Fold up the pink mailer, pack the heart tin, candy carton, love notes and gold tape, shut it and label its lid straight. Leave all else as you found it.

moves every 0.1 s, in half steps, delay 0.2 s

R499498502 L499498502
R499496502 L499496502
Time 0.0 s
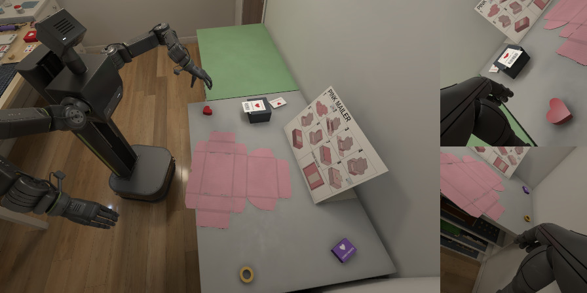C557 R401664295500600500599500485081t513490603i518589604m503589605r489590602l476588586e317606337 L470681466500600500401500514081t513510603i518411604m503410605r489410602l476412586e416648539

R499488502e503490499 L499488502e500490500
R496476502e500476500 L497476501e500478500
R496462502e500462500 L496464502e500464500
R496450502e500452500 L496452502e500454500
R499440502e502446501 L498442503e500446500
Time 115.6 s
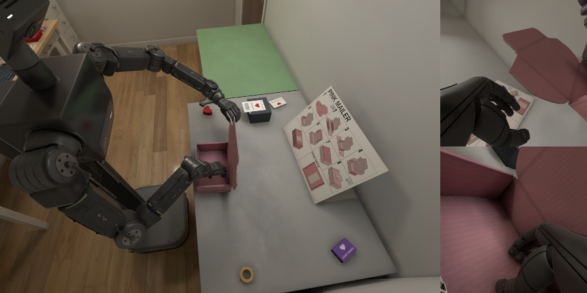C557 R489714354500600500586500551037t512514605i518564605m504562605r489561602l477563592e419675286 L510688411541575449453566559028t513481604i518441605m504440605r490440603l477438591e419639466

Rt500510499i500495500m500499501 L480498448
Ri500500501 L455498470
Rt500511499i500502501 L434498486500498500500
Ri500503500 L423502484502494501500
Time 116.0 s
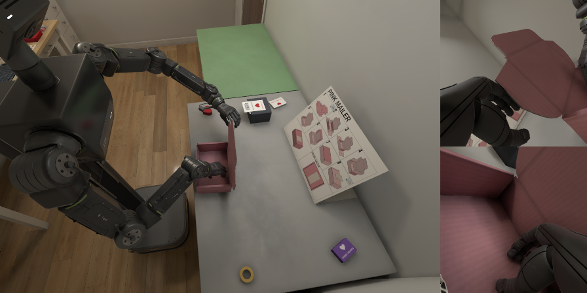C557 R489714354500600500586500552033t513514605i518558605m504563605r489561602l477563592e419675286 L508688402540575448454566559028t513481604i518441605m504440605r490440603l477438591e420640464

Rt500512498i500504500m499498500 L422504471505490503500
Ri500504500 L439498449508488507500
Rt501511498i500503500 L463490429509486508500
L494482421510480511500
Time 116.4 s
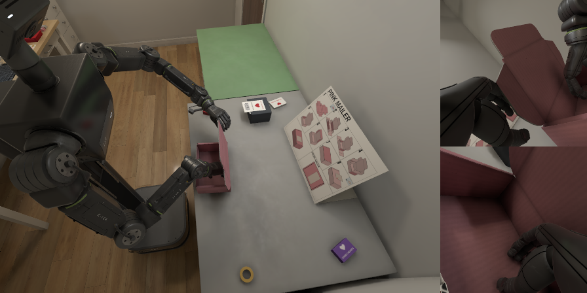C557 R488714354500600499586500552032t512516605i518560605m503563605r489561602l477563592e419675286 L496689400541576451450564558028t513481604i518441605m504440605r490440603l477438591e411640469

R499516495i500503501m500497501 L517478422510474511500i501496501
Ri500504501 L530478431510466511500i501494502
Rm501497501 L534480439510460511500i501494501e542524462
Rt501500500 L536486452508456510500m500497501
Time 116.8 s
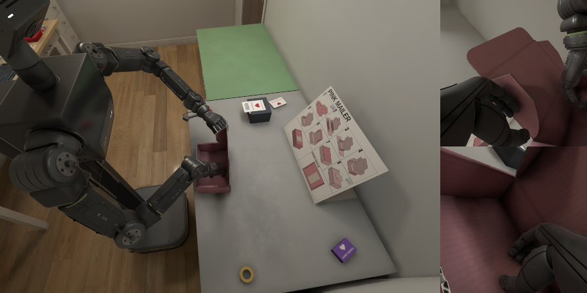C557 R489714354501600500586500552026t512522603i517560605m503561605r489561602l477563592e419675286 L495686389542581460439558554025t513481604i517443605m503443604r490440603l477438591e411641468

Rt500494501 L533492461508456507500t500498500i501500500m500499501r500502500l500502500
Rt500492501 L502498485505466508500t500495499i500504499
Rt499492502i500505502 L469498512506478509500t501491498i499508499m501500500r500503500l500502500
Rt499491502i500506502 L440492545505490510500t501486496i499510498m500502499
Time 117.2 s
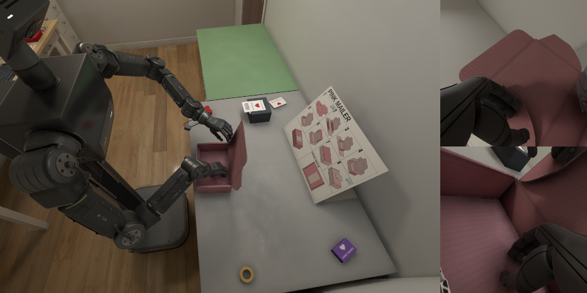C557 R489714354502600500586499552023t513524603i518559605m503561605r489561602l477563592e419675286 L500684381546585475425552540026t513480604i518440606m503444605r490441603l477439592e417647461

Rt499491502m501499501 L430480570506496509500t501487496i500508498m500503499
Rt499491501 L443460571502496504500t500494499i500503499m500501500r500499500
Rt499491501i500507501 L467440555501490498500t499506502i500495501m500498501l500499500e465450547
Rt499491501 L499418513498484492500t499518504i500487502m500491501r500493500l500494500
